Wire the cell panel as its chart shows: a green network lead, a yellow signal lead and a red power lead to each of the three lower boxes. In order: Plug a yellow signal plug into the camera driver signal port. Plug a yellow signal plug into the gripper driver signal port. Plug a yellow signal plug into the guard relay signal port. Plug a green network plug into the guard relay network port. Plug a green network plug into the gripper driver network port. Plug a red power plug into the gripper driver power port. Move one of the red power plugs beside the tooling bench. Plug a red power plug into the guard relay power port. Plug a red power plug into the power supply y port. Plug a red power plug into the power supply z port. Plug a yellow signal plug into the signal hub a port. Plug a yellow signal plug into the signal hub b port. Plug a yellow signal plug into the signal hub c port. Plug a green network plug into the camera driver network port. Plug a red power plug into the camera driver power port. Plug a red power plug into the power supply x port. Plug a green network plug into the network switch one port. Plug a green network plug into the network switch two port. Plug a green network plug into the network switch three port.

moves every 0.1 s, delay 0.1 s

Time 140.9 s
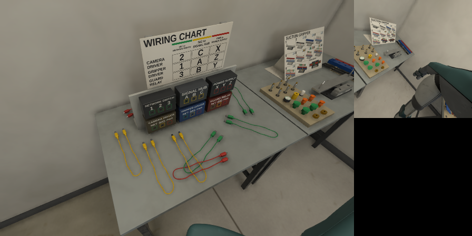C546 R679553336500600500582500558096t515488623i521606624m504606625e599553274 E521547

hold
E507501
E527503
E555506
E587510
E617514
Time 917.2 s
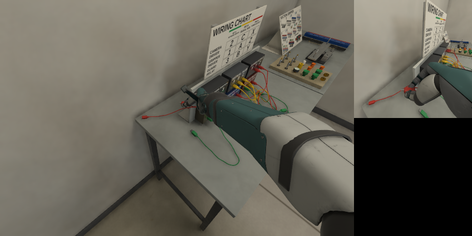C548 R513616370442575531552504586002t516535624i516557625m507545563e546541250 E553549

R526484481498504500500
R526486481498504500500
R526488481498504499500
R526491480498504499500
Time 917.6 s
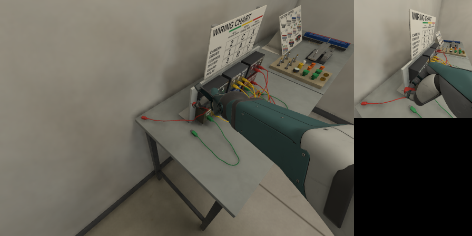C548 R524610362444576533557506582002t516535624i516557625m507545563e550537240 E553549

R526492480498505500500
R523491481499504500500
R521491483499504500500
R517493488499503500500
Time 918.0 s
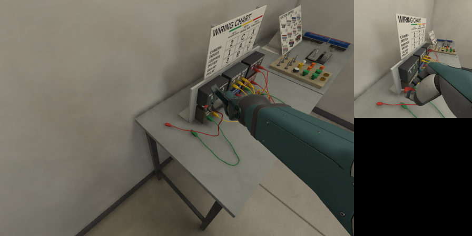C548 R534606354446577535561507579002t516535624i516557625m507545563e552534230 E553549

R513496493499502500500
R507499497499501499500
hold
hold
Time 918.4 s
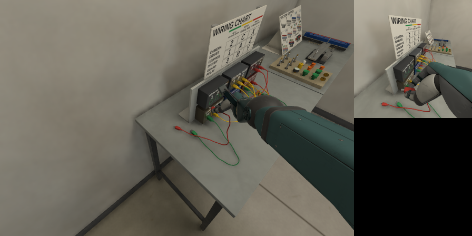C548 R538605351448577536564508577002t516535624i516557625m507545563e553533226 E553549

hold
hold
hold
hold
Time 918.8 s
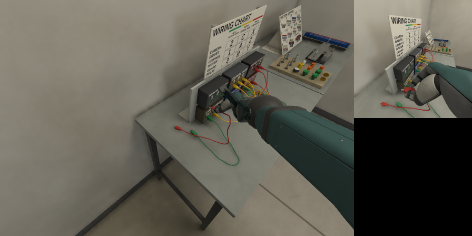C548 R538605351448577536564508577002t516535624i516557625m507545563e553533226 E553549

hold
hold
hold
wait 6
R502503503500501500500
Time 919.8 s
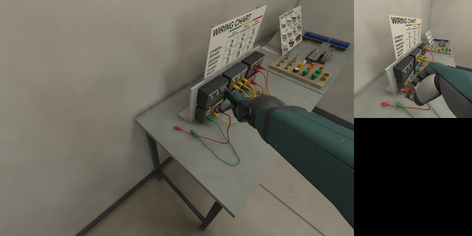C548 R538605351448577536564508577002t516535624i516557625m507545563e553533226 E553549

R505506506500502501500
R509511510500503501500
R512515513500503501500
R515519516500504501500
